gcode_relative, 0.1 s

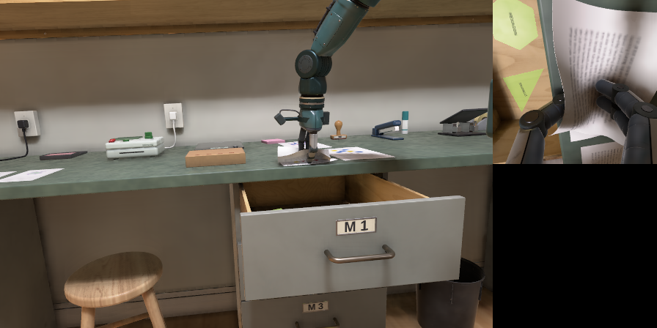R 524 313 200, 12 3 -99, 99 0 12, 15, tips 0 -2 122, 10 27 123, -10 29 123. Camera -228 532 336, 98 -8 -18, -9 -99 -5

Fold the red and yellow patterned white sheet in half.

G91 G1 X0.0 Y0.0 Z0.0 A0.0 B0.0 C0.0 S25.2
M100 (thumb) 0.0 -2.3 -1.3
